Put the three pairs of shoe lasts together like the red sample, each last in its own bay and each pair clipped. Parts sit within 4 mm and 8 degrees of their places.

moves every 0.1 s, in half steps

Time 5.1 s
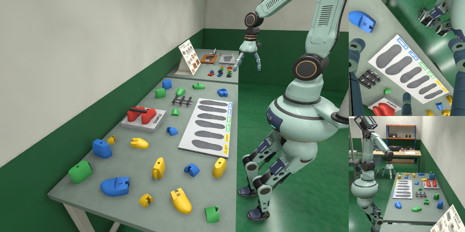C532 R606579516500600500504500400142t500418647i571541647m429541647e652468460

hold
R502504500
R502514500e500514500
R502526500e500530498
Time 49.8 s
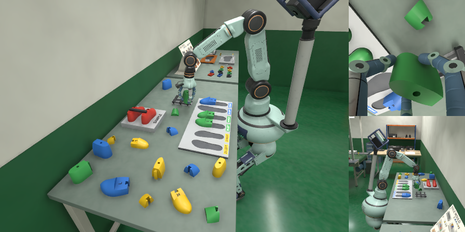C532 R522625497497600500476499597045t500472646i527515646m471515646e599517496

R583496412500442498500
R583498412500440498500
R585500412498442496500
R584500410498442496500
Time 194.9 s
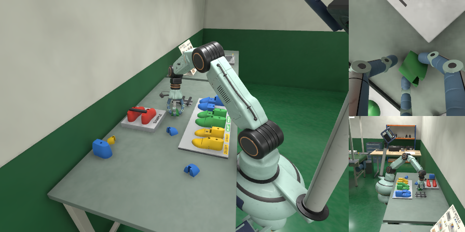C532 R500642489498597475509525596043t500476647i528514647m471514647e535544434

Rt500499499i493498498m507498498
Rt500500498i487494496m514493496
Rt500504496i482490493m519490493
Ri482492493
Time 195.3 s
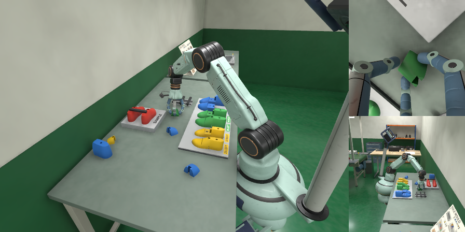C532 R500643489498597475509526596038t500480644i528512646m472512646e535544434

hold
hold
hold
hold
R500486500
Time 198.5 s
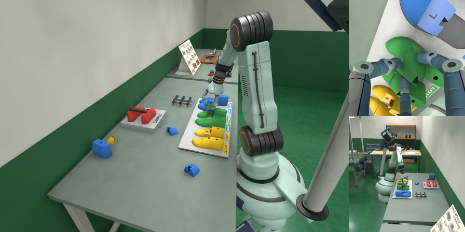C532 R553625480483598506594518471036t500481644i528511646m473511646e560517402

R502506500t500502499
R502508500i481496493
R502510500
R502510500
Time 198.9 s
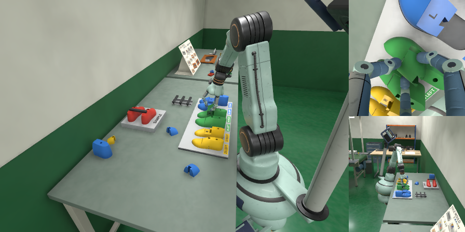C532 R553626480483598506594518471036t500481644i528511646m473511646e560518403

R500510500
R500508500
R502508498
R502510498
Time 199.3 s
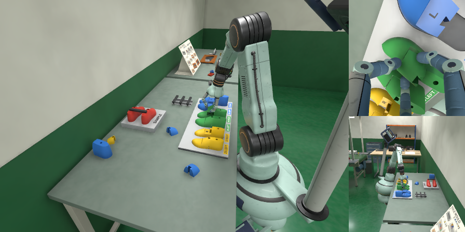C532 R553629480483598506594518471036t500481644i528511646m473511646e560518404

R500510500
R500510502
R500510500i481497493
R500512500
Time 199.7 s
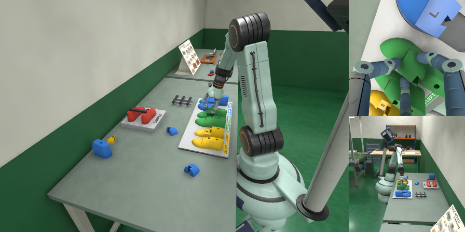C532 R553631480483598506594518471036t500481644i528511646m473511646e560518406

R502512500
R502510500
R500510500
R500508500
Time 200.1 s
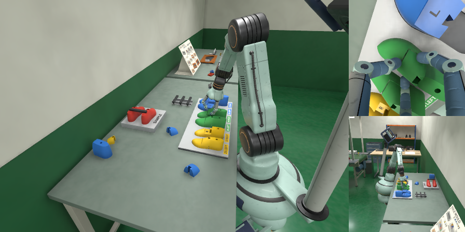C532 R553633480483598506594518471036t500481644i527511646m473511646e560519407

R500506500
R500500500t500500501i483498494m517498494
Rt500495502i488501497m511500497
Rt500495502
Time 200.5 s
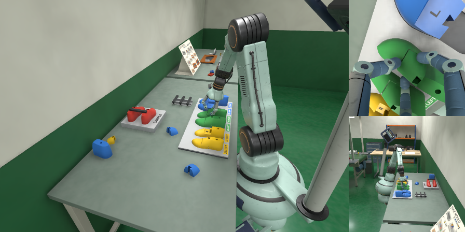C532 R553633480483598506594518471037t500480644i527512646m473511646e560519407

hold
Rt500500499i491498498m510499498
Rt500502499i490497497m511498497
Rt500503498i488497496m512497496
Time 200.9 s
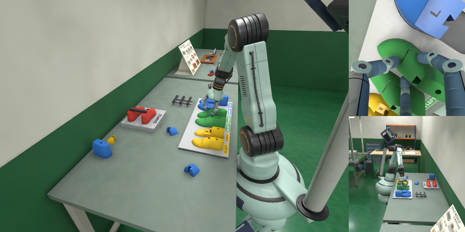C532 R553633480483598506594518471039t500477645i528512646m472512647e560519407

Rt500503499i487496496m513497496
Rt500503499i486496495m514496495
Rt500503499i485496495m515496495
Ri486496495
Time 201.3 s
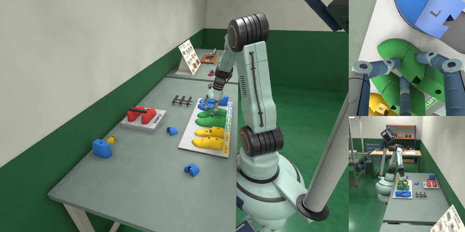C532 R553633480483598506594518471037t500480644i527511646m472511646e560519407

Rt500497501i491499497m509499497
Rt500488503i500504500m501504500
Rt500484503i505507501m495507501
Rt500486502i505507501m495507501
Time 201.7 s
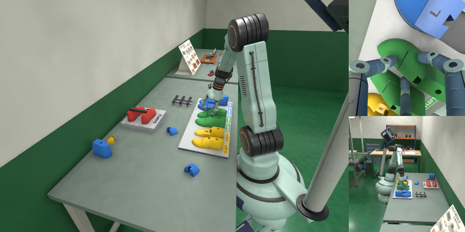C532 R553633480483598506594518471047t500470646i529514646m471514646e560519407

Ri504507500m495507500
Ri502503500m498503500
hold
R500496500i500499500
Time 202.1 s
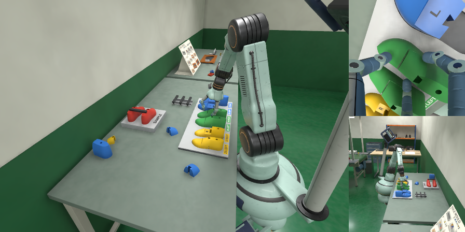C532 R553633480483598506594518471060t500463647i533519647m467519647e560519407

R500484500
R498470498500498500500
R492456495502494498500
R481452490502488498500
